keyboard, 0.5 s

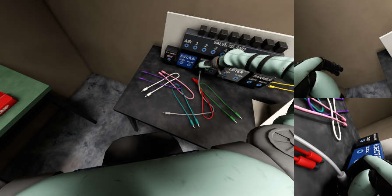R 361 498 483, 15 95 29, -89 0 46, 0, tips 15 34 91, 16 42 91, 6 37 53. L -88 -34 348, 0 100 0, 14 0 -99, 81, tips 13 10 103, 18 -89 104, 3 -90 105. Base. Head -8 56. Camera 533, 1 88 48, 100 -1 0

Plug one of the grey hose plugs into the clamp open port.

R> a2 r6 s6 i2 q1 l1 z14 thumb -1 -19 5 index -3 18 5 middle 0 1 8
